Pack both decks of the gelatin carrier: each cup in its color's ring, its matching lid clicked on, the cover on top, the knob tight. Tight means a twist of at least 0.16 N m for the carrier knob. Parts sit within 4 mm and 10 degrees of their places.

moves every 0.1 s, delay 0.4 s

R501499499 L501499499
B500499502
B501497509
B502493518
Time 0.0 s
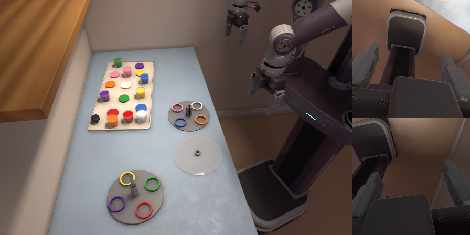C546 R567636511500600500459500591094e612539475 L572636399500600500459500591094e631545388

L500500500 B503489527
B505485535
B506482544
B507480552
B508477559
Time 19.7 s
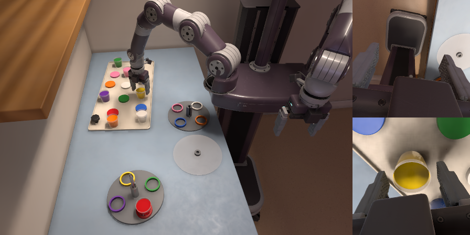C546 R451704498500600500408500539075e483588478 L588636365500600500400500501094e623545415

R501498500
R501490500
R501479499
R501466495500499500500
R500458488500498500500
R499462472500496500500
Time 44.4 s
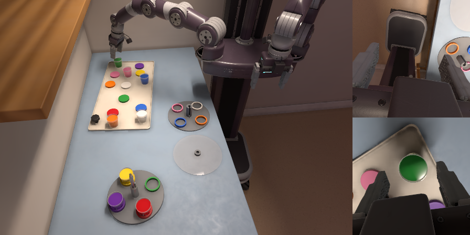C546 R405692574477597507531501595074e471606536 L583636421500600500400500501094e618545471

R501499498
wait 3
R501509501
R501520502501500500500
R502525501
R501522500
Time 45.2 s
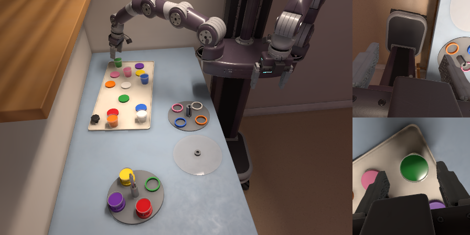C546 R405692573477597507531501595074e471605536 L583636421500600500400500501094e618545471

R501515499
R502507499
R501501499
hold
R501499499
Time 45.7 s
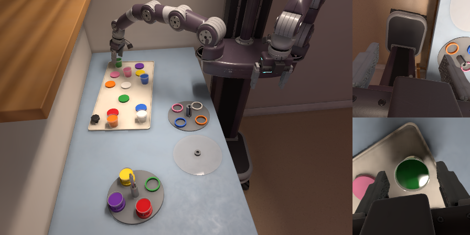C546 R405703574477597508531500595074e471615537 L583635422500600500400500501094e618545471

R501499499500500500469
hold
hold
hold
R501497499
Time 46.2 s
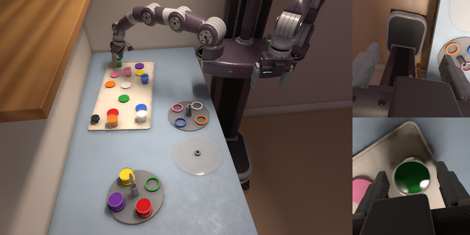C546 R406704574477597508531500595066e471616537 L583636421500600500400500501094e618545471

R501488499
R501477498
R501463492500499500500
R503456484500497500500
R505462469500495500500
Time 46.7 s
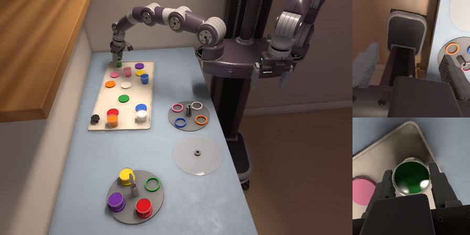C546 R405703574477597508531500595053e471614537 L583636422500600500400500501094e618545471

R508474453499494500500
R510486443499494499500
R511494440500494499500
R512500440500494499500
R512501441499494499500
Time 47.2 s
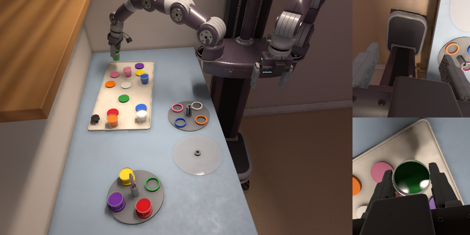C546 R407685562476597507526500597053e472592530 L583635422500600500400500501094e618545471

R513500442499494499500
R513499442499494500500
R513499441499494500500
R514498440499494500500e500486469 Le499501500
R515499441499494500500
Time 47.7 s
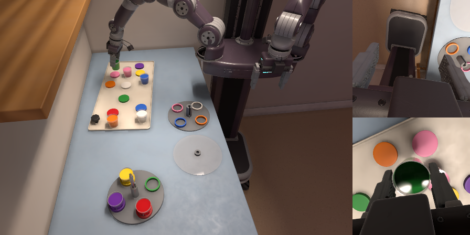C546 R413685529476597504514499599053e473579515 L583636421500600500400500501094e618545471

R515501442499494499500
R516502442499494499500
R516501442500494500500
R517502441500494500500
R517502441499494500500
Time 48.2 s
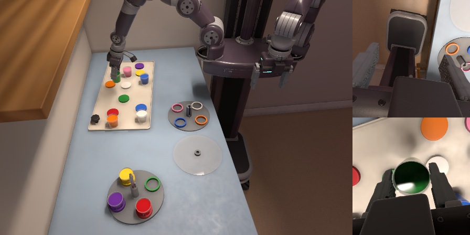C546 R419685502475597502505500600053e474572498 L583636421500600500400500501094e618546471

R518501442499494499500
R519499442499494500500
R521500442499494500500
R521501443499494500500
R522501444500494499500
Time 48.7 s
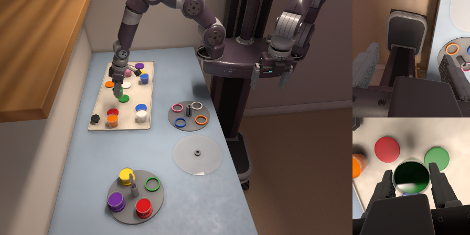C546 R427686472476597499495499600053e478571480 L583636421500600500400500501094e618546471

R523501444500494499500
R522501444499494500500
R522500445499493500500
R523499445499494500500
R524499445499494500500
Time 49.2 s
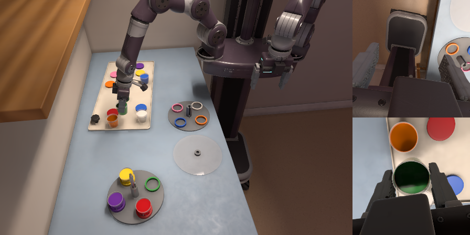C546 R437686442476597497485499599053e485572463 L583636421500600500400500501094e618546471

R525500446499494500500
R526500446499494500500
R526500446499494500500
R526500446499494500500
R527500447499494500500
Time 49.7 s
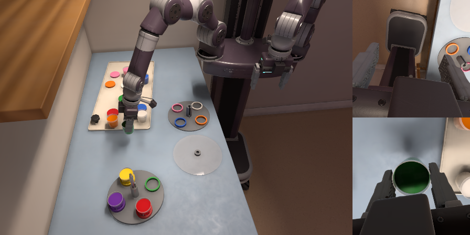C546 R449687413476597495474499597053e493576448 L583636421500600500400500501094e618546471

R528501447499494499500
R528502447499493500500
R528503448499493500500
R527505452499494500500
R525507459499495500500
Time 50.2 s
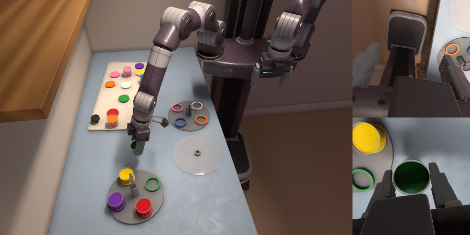C546 R462687385477597492464499593053e502584434 L583636421500600500400500501094e618546472

R518509472
R511511484499498500500
R506507493
hold
hold
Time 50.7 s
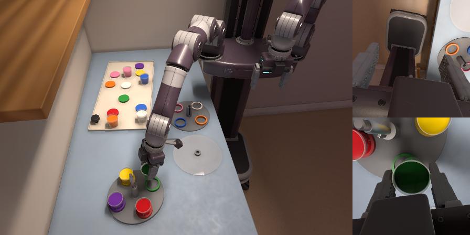C546 R474691363478597490456499590053e509598423 L583636421500600500400500501094e618545472

hold
hold
hold
R501499503
hold
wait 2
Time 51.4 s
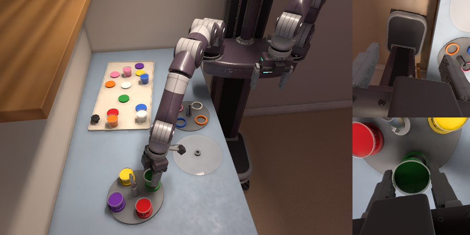C546 R476693361478597489455500589053e510601422 L583636421500600500400500501094e618546472

hold
R501505502
R501512503
R500514503
R501511502
R501507501
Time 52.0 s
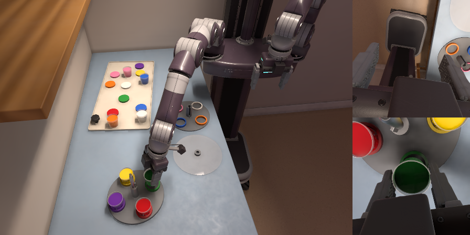C546 R476693361478597489455500589053e510601422 L583636421500600500400500501094e618545472

R501504502
R501501502
hold
hold
R501502501
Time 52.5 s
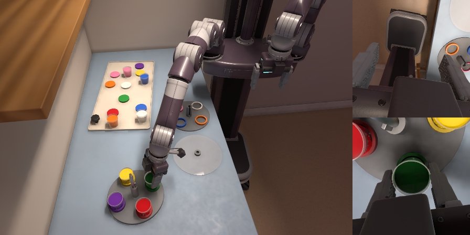C546 R475700362478597489455500589053e509605422 L583636421500600500400500501094e618545472

R500505501
hold
R501500501500500500521
hold
R501499501
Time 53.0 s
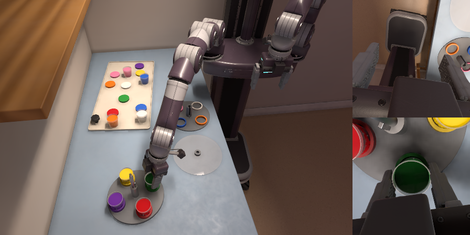C546 R475702362478597489455500589053e509606421 L583636421500600500400500501094e618546472

hold
R501497501
R501490500
R501482503
R496475515
R490473529
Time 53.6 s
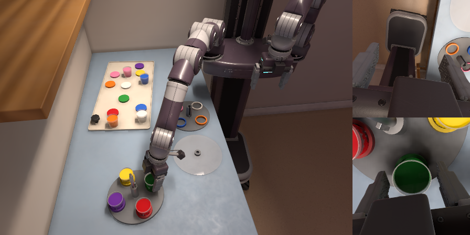C546 R475702362478597489455500589074e509607421 L583636421500600500400500501094e618546472

R485480543500500499500
R482490553501500498500
R480497557
R480499556
R480500555502500499500
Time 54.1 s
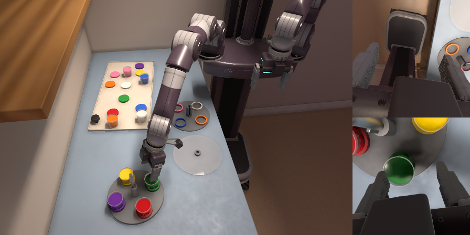C546 R471692372479597489455500589074e507591427 L583636421500600500400500501094e618545472

R479499553502500498500
R479499553e479486523 Le500501500
R480499554501501499500
R480499554502501499500
R480498554502500499500
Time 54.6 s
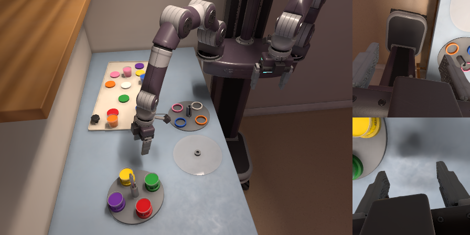C546 R461691401481598490454500589074e497580441 L583636421500600500400500501094e618546471

R480498554501500499500
R480499554501500499500
R479499554501500499500
R480499553502500499500
R480499553502500499500
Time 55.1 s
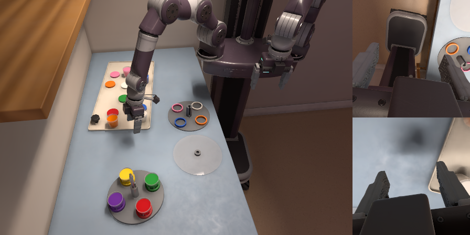C546 R450691428484598491455501589074e487574455 L583636421500600500400500501094e618546471

R480499554501500499500
R479500554501500499500
R480500554502500499500
R480500555502500499500
R480500555501501499500
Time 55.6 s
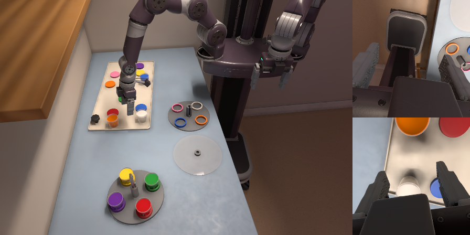C546 R439691455486599492454501589074e479573472 L583636421500600500400500501094e618546471

R482503550501501499500
R485506542
R490510528
R494511516501500500500
R498507507
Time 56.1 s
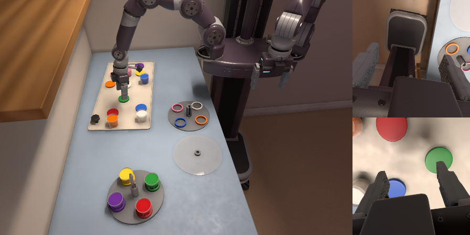C546 R428692483489599493455501589074e473576489 L583636421500600500400500501094e618546471

hold
hold
R501499500
hold
hold
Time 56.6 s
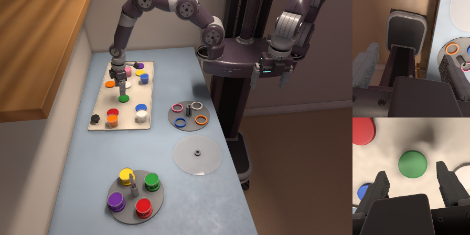C546 R425696491489599494455501589074e470581494 L583636421500600500400500501094e618546472

hold
hold
R501500500
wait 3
R501509500
R502520501
